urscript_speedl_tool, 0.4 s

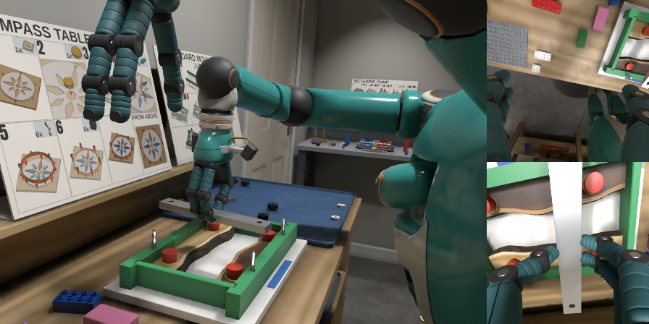R -44 224 688, 0 100 0, -48 0 -88, 21, tips 0 -18 144, 12 21 146, -12 21 146. L -94 19 393, 0 100 0, 20 0 98, 126, tips 0 75 145, 12 -74 147, -12 -74 147. Base. Camera 1218, 1 19 98, 100 -5 0

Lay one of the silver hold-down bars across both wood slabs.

speedl(in_tool([0.020, 0.110, 0.019, 0.00, 0.00, -0.28]), a=5) # right
rq_move(241) # right
set_thumb([0.000, 0.000, 0.000]) # right
set_index([0.000, 0.000, 0.000]) # right
set_middle([0.000, 0.000, 0.000]) # right
speedl(in_tool([0.000, 0.000, 0.000, 0.00, 0.00, 0.00]), a=5) # left
rq_move(0) # left
set_thumb([0.000, 0.000, 0.000]) # left
set_index([0.000, 0.000, 0.000]) # left
set_middle([0.000, 0.000, 0.000]) # left
set_base([0.000, 0.000, 0.000])
